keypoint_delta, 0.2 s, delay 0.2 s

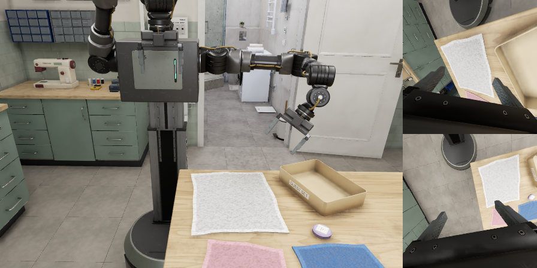R -128 174 941, 0 100 0, 100 0 -1, 110. L 305 451 993, -58 81 -10, 74 47 -47, 110. Camera 632, 0 39 92, 100 -1 0

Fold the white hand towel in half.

R500500500 L450496442491492481537530556
